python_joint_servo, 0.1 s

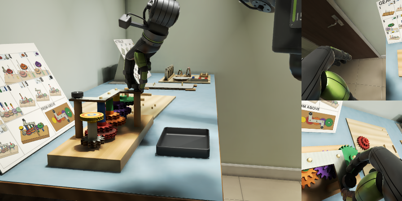R joints -57 130 36 126 69 -88 150, 388 -341 972, 1 0 -100, 23 -97 0, 32, tips 15 23 124, 23 70 125, 7 71 125, -10 40 66, -21 39 60. L joints 108 6 -63 95 71 -115 81, 425 -44 1272, 0 0 -100, -100 0 0, 96, tips 15 12 123, 21 -106 124, 4 -106 125, -13 -107 122, -28 -104 102. Torso joints 472. Base. Camera 665 493 1108, -35 -91 -20, -93 36 0
right.servo_j([-1.002, 2.261, 0.634, 2.207, 1.211, -1.529, 2.614])
right.gripper.move(0.032)
right.move_thumb(0.015, 0.023, 0.124)
right.move_index(0.023, 0.070, 0.125)
right.move_middle(0.007, 0.071, 0.125)
right.move_ring(-0.010, 0.040, 0.066)
right.move_little(-0.021, 0.039, 0.060)
left.servo_j([1.883, 0.099, -1.100, 1.659, 1.245, -2.013, 1.406])
left.gripper.move(0.096)
left.move_thumb(0.015, 0.012, 0.123)
left.move_index(0.021, -0.106, 0.124)
left.move_middle(0.004, -0.106, 0.125)
left.move_ring(-0.013, -0.107, 0.122)
left.move_little(-0.028, -0.104, 0.102)
torso.move(0.472)
base.move(0.000, 0.000, 0.000)

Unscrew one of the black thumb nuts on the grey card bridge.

right.servo_j([-1.071, 2.342, 0.706, 2.032, 1.493, -1.612, 2.876])
right.move_middle(0.007, 0.070, 0.125)
right.move_little(-0.021, 0.040, 0.059)
left.servo_j([1.884, 0.097, -1.099, 1.659, 1.245, -2.014, 1.408])
